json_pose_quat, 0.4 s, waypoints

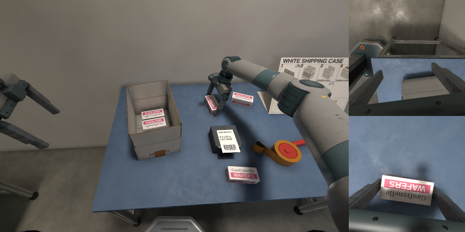R 762 -219 803, -4 17 -99, 98 22 0, 128. L 428 409 1046, 5 -20 -98, 97 22 0, 128. Base. Head 0 50. Camera 132 2 1455, 64 0 -77, 0 -100 0
{"right": {"position": [0.762, -0.219, 0.803], "rotation": [0.068, -0.624, -0.777, -0.053], "gripper": 0.128}, "left": {"position": [0.428, 0.409, 1.046], "rotation": [0.082, 0.620, 0.778, -0.064], "gripper": 0.128}, "base": [0.000, 0.000, 0.000], "head": [-0.001, 0.874]}

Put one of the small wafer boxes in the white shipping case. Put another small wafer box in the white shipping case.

{"right": {"position": [0.763, -0.219, 0.803], "rotation": [0.068, -0.624, -0.777, -0.052], "gripper": 0.111}}
